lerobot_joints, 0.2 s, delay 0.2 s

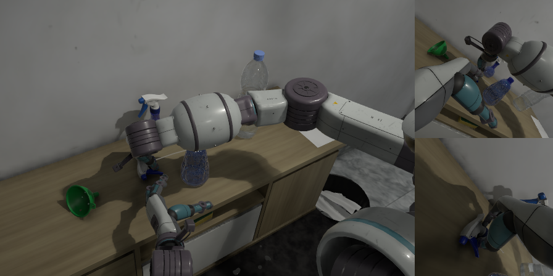R joints 122 -14 -96 64 -131 96 -108, 791 291 22, -1 -38 -93, 100 -3 0, 22, tips 21 26 153, 23 82 155, 9 55 93. L joints -5 58 29 138 59 -22 83, 565 300 101, 40 -86 -31, -91 -42 0, 119, tips 21 14 152, 30 -130 153, 6 -130 154. Torso joints 304. Camera 30 639 889, 59 -44 -68, -54 -84 7
{"right_j1.pos": 122.0, "right_j2.pos": -13.7, "right_j3.pos": -96.2, "right_j4.pos": 64.0, "right_j5.pos": -130.7, "right_j6.pos": 96.2, "right_j7.pos": -107.6, "right_grip.pos": 18, "right_thumb_x.pos": 21.3, "right_thumb_y.pos": 26.5, "right_thumb_z.pos": 153.1, "right_index_x.pos": 23.2, "right_index_y.pos": 82.4, "right_index_z.pos": 154.9, "right_middle_x.pos": 8.7, "right_middle_y.pos": 54.6, "right_middle_z.pos": 93.1, "left_j1.pos": -5.0, "left_j2.pos": 58.1, "left_j3.pos": 28.6, "left_j4.pos": 138.4, "left_j5.pos": 58.7, "left_j6.pos": -22.3, "left_j7.pos": 82.6, "left_grip.pos": 100, "left_thumb_x.pos": 21.4, "left_thumb_y.pos": 14.1, "left_thumb_z.pos": 151.7, "left_index_x.pos": 29.5, "left_index_y.pos": -130.3, "left_index_z.pos": 153.2, "left_middle_x.pos": 5.9, "left_middle_y.pos": -130.1, "left_middle_z.pos": 154.4, "t1.pos": 304.4}

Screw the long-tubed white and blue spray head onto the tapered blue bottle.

{"right_j1.pos": 122.0, "right_j2.pos": -13.7, "right_j3.pos": -96.2, "right_j4.pos": 64.0, "right_j5.pos": -130.7, "right_j6.pos": 96.2, "right_j7.pos": -107.6, "right_grip.pos": 15, "right_thumb_x.pos": 21.5, "right_thumb_y.pos": 26.4, "right_thumb_z.pos": 153.8, "right_index_x.pos": 24.2, "right_index_y.pos": 73.9, "right_index_z.pos": 155.0, "right_middle_x.pos": 8.7, "right_middle_y.pos": 54.6, "right_middle_z.pos": 93.4, "left_j1.pos": -5.0, "left_j2.pos": 58.1, "left_j3.pos": 28.6, "left_j4.pos": 138.4, "left_j5.pos": 58.7, "left_j6.pos": -22.3, "left_j7.pos": 82.6, "left_grip.pos": 100, "left_thumb_x.pos": 21.3, "left_thumb_y.pos": 13.4, "left_thumb_z.pos": 151.9, "left_index_x.pos": 29.5, "left_index_y.pos": -130.3, "left_index_z.pos": 153.2, "left_middle_x.pos": 6.0, "left_middle_y.pos": -130.0, "left_middle_z.pos": 154.9, "t1.pos": 304.4}
